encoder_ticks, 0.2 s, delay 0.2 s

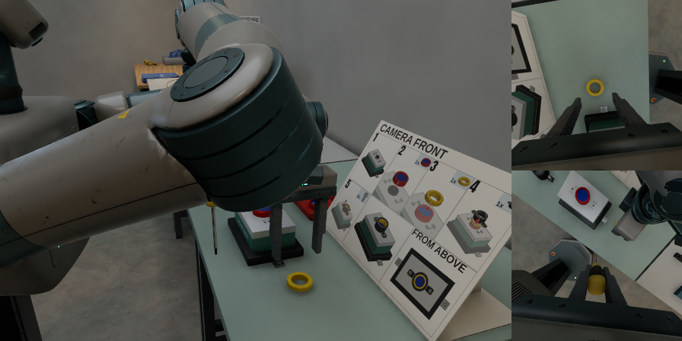R joints 113 22 -75 121 -60 98 -119, 397 -45 238, 0 0 -100, 68 -74 0, 29. L joints 99 16 -92 101 99 -90 9, 554 -1 75, -1 1 -100, -97 -26 1, 75. Torso joints 602. Base. Camera 449 -660 511, 4 93 -37, 100 -4 -1
3330,2302,1198,3426,1370,3166,697,29,3179,2235,1005,3194,3179,1027,2150,75,602,0,0,2048

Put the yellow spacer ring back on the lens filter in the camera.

3329,2303,1198,3428,1369,3164,698,20,3166,2213,996,3174,3160,1042,2151,75,604,0,0,2048
